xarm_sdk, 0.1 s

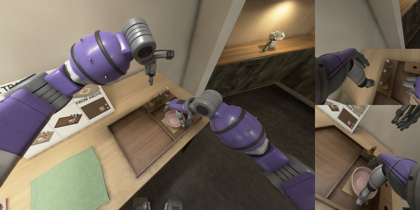R 456 -64 68, 3 0 -100, 72 69 2, 96, tips 15 -18 120, 21 104 124, 4 104 125, -13 103 122. L 559 49 228, 2 1 -100, -100 0 -2, 48, tips 15 -15 124, 22 -78 125, 4 -78 125, -12 -79 122. Base. Head 3 51. Camera 158 4 521, 63 3 -77, 5 -100 0
right.set_servo_cartesian([456.4, -63.9, 68.4, 178.9, 0.9, 133.8])
right.set_gripper_position(850)
right.move_thumb(14.9, -18.3, 120.5)
right.move_index(20.7, 103.9, 124.5)
right.move_middle(3.7, 103.7, 125.1)
right.move_ring(-12.9, 103.1, 121.6)
left.set_servo_cartesian([558.8, 49.3, 227.7, -178.8, 0.3, -90.3])
left.set_gripper_position(424)
left.move_thumb(14.9, -15.2, 124.5)
left.move_index(21.5, -77.8, 125.2)
left.move_middle(3.7, -78.5, 125.2)
left.move_ring(-12.5, -79.3, 121.9)
base.move(0.0, 0.0, 0.0)
head.move(2.8, 50.6)

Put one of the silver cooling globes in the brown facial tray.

right.set_servo_cartesian([459.7, -65.2, 102.4, 176.9, 0.0, 128.3])
right.set_gripper_position(704)
right.move_thumb(14.9, -0.3, 124.5)
right.move_index(20.7, 94.9, 125.5)
right.move_middle(3.7, 91.6, 125.4)
right.move_ring(-12.9, 91.1, 121.6)
left.set_servo_cartesian([555.9, 52.1, 229.4, -179.2, 0.4, -90.3])
left.set_gripper_position(427)
left.move_thumb(15.0, -14.6, 124.5)
left.move_middle(3.8, -79.2, 125.2)
left.move_ring(-12.5, -79.4, 121.9)
